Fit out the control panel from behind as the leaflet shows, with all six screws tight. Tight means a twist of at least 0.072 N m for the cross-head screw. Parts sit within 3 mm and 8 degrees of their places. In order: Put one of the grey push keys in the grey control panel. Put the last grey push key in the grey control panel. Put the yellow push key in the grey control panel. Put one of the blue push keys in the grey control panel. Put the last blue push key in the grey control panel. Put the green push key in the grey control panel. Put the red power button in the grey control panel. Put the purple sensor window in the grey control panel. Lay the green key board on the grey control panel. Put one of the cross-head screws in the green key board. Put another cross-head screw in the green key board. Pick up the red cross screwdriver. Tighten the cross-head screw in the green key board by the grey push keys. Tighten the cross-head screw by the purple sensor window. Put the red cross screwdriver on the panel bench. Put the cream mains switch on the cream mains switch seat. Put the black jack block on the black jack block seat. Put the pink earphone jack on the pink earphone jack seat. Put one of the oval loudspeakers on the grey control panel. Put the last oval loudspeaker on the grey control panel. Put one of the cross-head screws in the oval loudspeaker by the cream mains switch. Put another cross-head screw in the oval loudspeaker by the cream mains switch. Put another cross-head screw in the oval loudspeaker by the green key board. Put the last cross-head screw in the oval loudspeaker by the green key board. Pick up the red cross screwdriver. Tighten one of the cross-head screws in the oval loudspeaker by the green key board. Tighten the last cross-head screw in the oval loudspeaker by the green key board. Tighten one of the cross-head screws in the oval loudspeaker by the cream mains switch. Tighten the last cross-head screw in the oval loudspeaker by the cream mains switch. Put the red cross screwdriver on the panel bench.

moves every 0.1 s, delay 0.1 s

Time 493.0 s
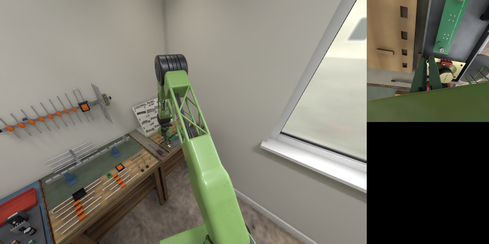C534 R459690445500600500596500473009e482529388

hold
hold
hold
hold
R500497500
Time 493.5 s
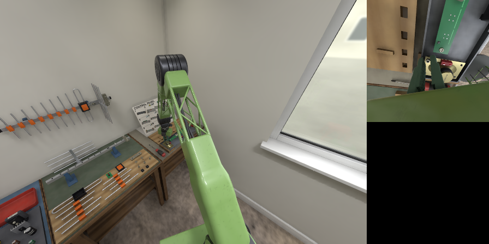C534 R459690445500600500596500473013e482529388

R500494500500500500503
R500490500
R500489500
R500492500
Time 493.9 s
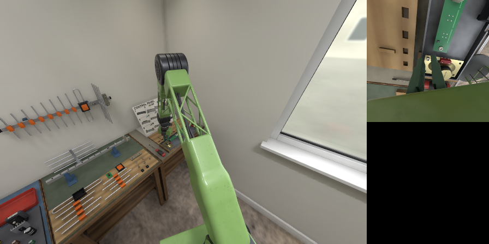C534 R459687445500600500596500473016e483526386

hold
hold
hold
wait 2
R500497502
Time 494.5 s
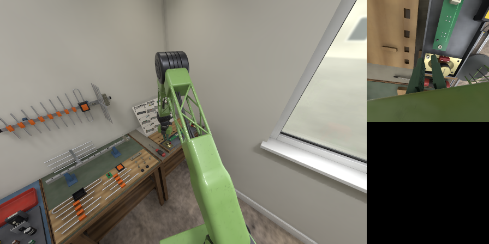C534 R459685445500600500596500473016e483526386

R502494506
R509495520
R515499536
R518501545
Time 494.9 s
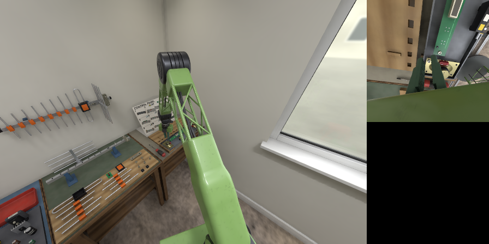C534 R462684452500600500596500473016e485526387

R518500545
R519499544
R518499544
R518500544
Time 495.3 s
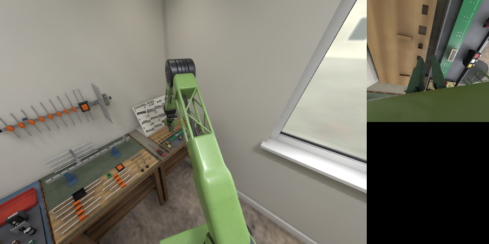C534 R471683474500600500596500473016e493536398

R518500544
R519500545
R518500545
R518500544
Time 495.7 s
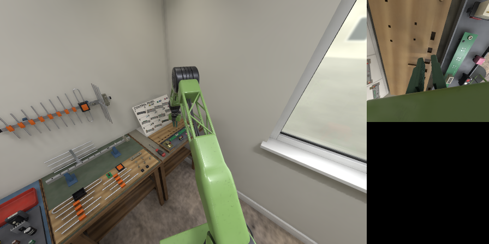C534 R479683494500600500596500473016e500546407

R517501543
R518508543
R517516539
R511517525
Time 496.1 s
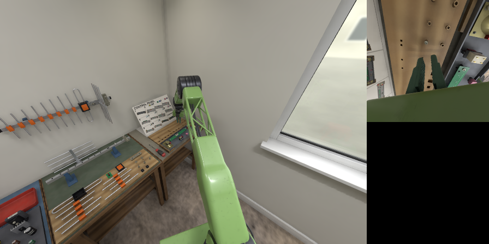C534 R487686512500600499596500473016e505561417

R505512511
R501506503
hold
hold
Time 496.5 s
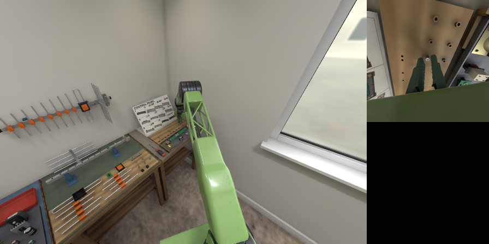C534 R489690515500600500596500473016e506565419

hold
R499502500
R499503500
R499503500
R500503501
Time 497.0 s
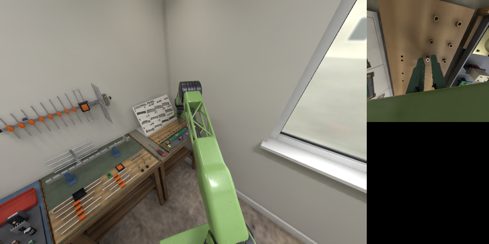C534 R488691515500600500596500473016e505565419

R500503501
R500503500
hold
R500501500
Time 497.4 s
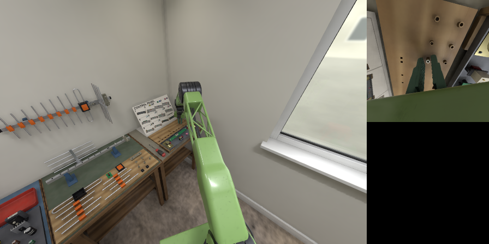C534 R488692515500600500596500473016e505566420

hold
hold
R500499500500500500484
hold
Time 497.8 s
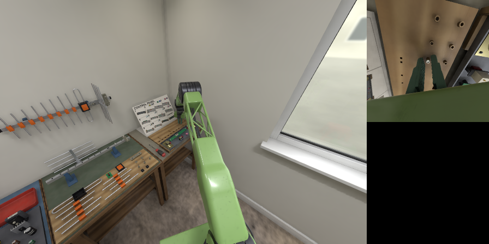C534 R488692515500600500596500473016e505566420

hold
hold
hold
hold
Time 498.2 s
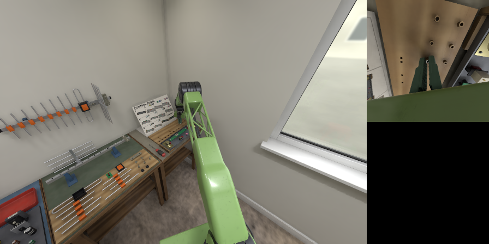C534 R488692515500600500596500473007e505566420

R500498500
R500495500
R500493500
R499492499
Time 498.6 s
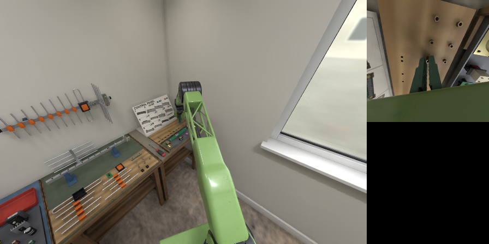C534 R488690515500600500596500473007e505565419

R498488493
R497482486
R496479483
R496481482
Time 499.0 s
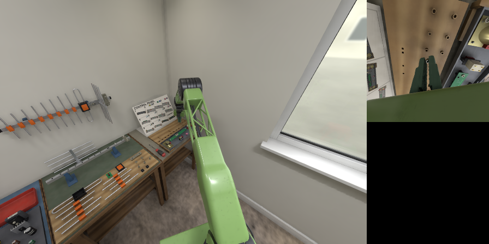C534 R487683510500600500596500473007e505557415

R495489473
R492496462
R490499457
R490499455
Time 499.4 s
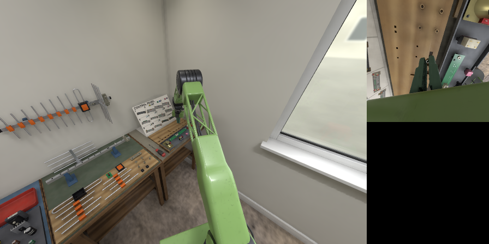C534 R484680495500600501596500473007e503544407

R491499455
R492499456
R491500457
R490499457
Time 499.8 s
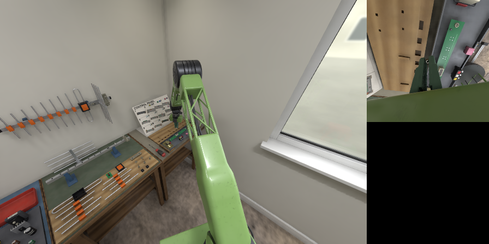C534 R479680475500600501596500473007e499533398

R490499458
R491500457
R490500456
R491500456
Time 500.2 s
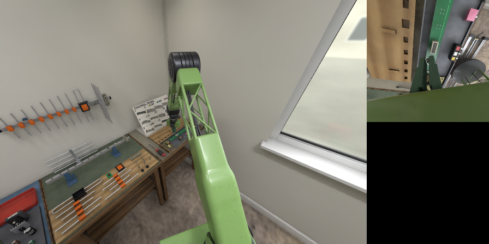C534 R475680456500600501596500473007e495524389

R490499457
R490499457
R491499456
R492501458
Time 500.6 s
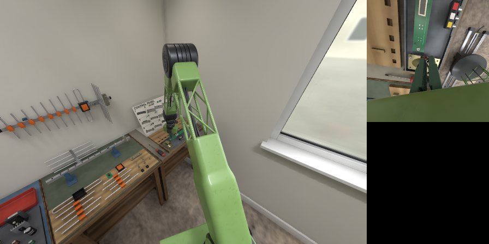C534 R470680437500600501596500473007e491517380

R493505465
R495509474
R497510486
R499509495
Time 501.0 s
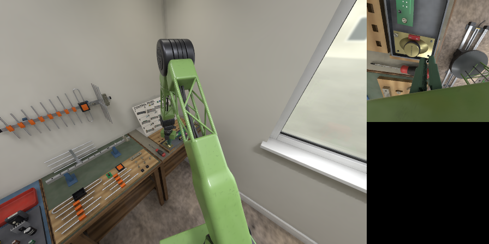C534 R468683425500600500596500473007e487516377

R499509499
R499509499
R499508499
R500507499
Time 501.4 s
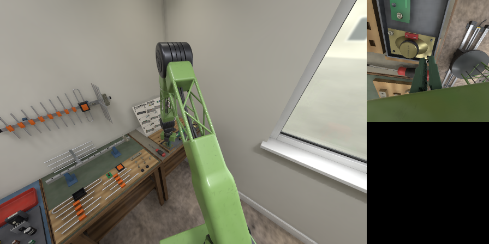C534 R468687424500600500596500473007e486518379

R500504499
hold
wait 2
R500501500
R500502500
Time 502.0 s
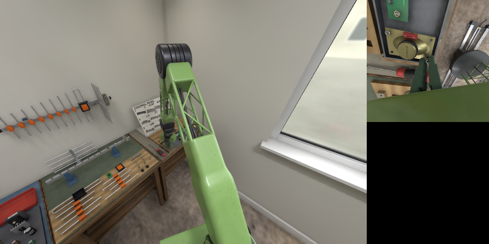C534 R468688424500600500596500473007e486519380

R499502500
R499502500
hold
R500501501
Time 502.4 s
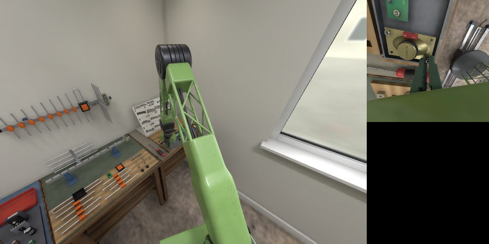C534 R467689424500600500596500473007e485520381

R500501500
R500502500
hold
R500501500
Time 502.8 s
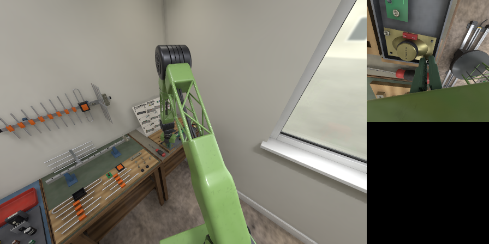C534 R467689424500600500596500473007e485520381

R500501500
R500501500
R500501500
R500501500
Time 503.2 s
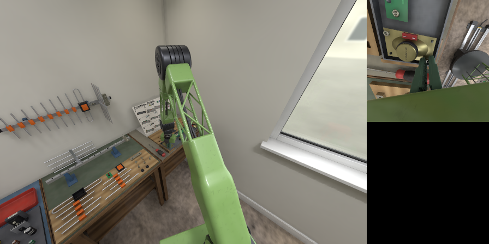C534 R467690424500600500596500473007e485520381

R500501500
hold
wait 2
R500500500500500500514
R500500500500500500506
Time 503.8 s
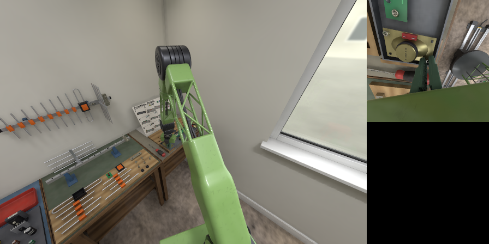C534 R467690424500600500596500473008e485521381

hold
hold
hold
hold
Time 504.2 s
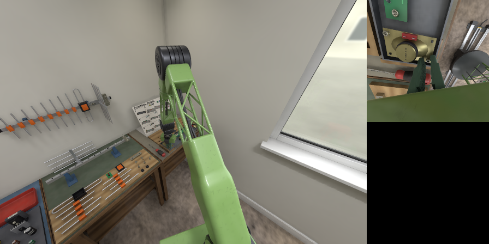C534 R467690424500600500596500473013e485521381

R500497500
R500493500500500500503
R500490500
R500489500
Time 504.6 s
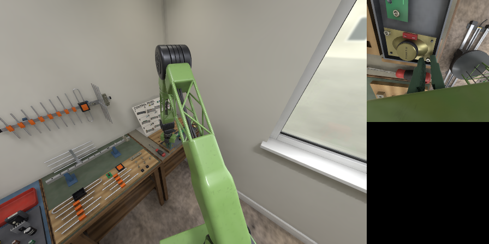C534 R467688424500600500596500473016e486519380

R500492500
hold
hold
hold
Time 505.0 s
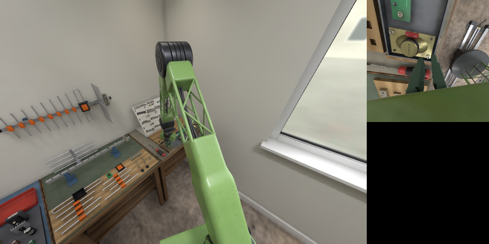C534 R467685424500600500596500473016e486517378

hold
hold
R499495499500508501505
R499489498501515502504
R499486497501517502500
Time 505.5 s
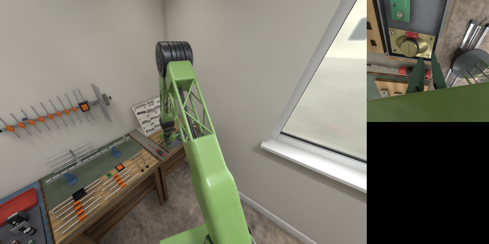C534 R467684424499600500594501465021e487515377

R499488497501517501500
R498490498501517502500
R498491498502517504504
R498495498503517505500
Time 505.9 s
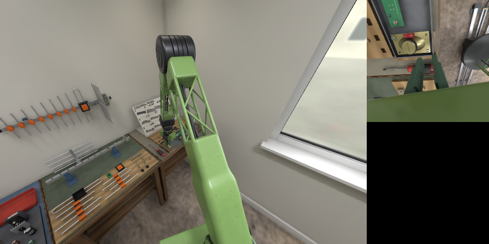C534 R467678423496600503581505442020e489511373

R497498497503516505500
R495499498503515506500
R496499498503515507503
R498499498502513506500
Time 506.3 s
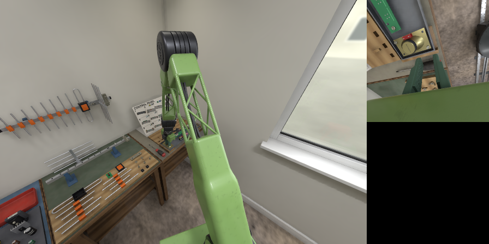C534 R465678422489599509564514424026e490510371

R498499499501511505500
R497499499501510505500
R497499499501509504500
R498500499501508504500
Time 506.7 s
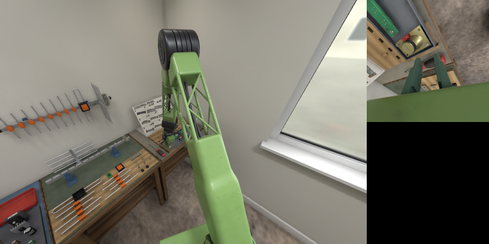C534 R464677421484598514548520415027e491509370

R498500499501507504505
R499499499501507504500
R499499499501507503500
R498500499500507504500
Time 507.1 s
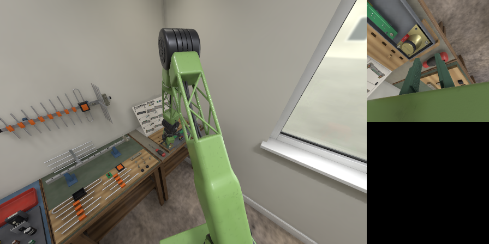C534 R463677421480596517537524410032e492508370

R498500499500508504500
R499499499501508504500
R498499498501508504500
R498499499500509506504
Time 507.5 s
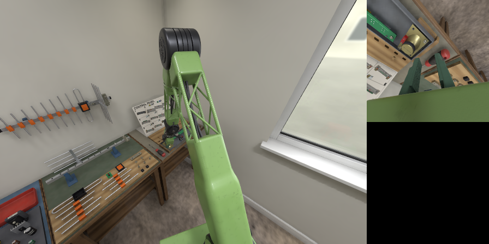C534 R463677420477595521525526407032e492508370

R497499499500511507503
R497499498500512507500
R496498498500513508500
R497498499500515510500
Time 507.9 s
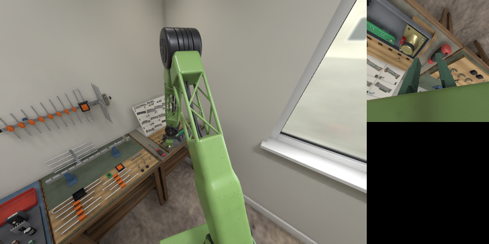C534 R461676419471592525506528404035e493508370

R497498497499516511504
R496498497499515510500
R496498498499514510505
R496500498500512511500
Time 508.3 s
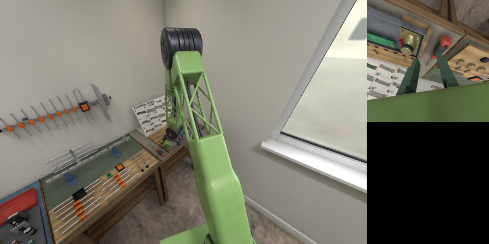C534 R460675418464587532479526406041e493508371

R495501498501510513500
R494502497503509514500
R495503498504508515500
R495504498505507515500
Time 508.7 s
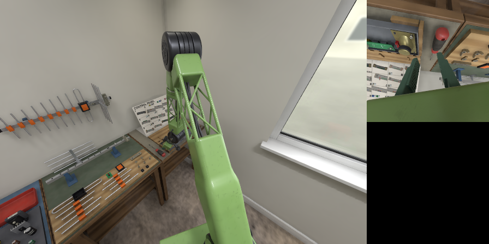C534 R457676417453578541460522411042e493513376

R495504498505506516505
R495503497505506516500
R496502497505506516500
R494502497505505517497
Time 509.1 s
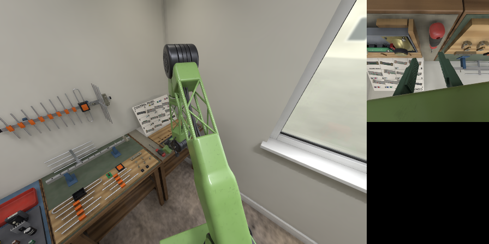C534 R456677416442564550448518417047e492521384

R494503497504504518500
R495503498504503516500
R497501499502502510500
R499500500501501504500
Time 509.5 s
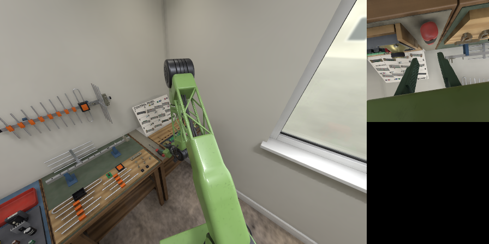C534 R453678415432544559438509422044e490537398

hold
hold
hold
R499501500500500501500
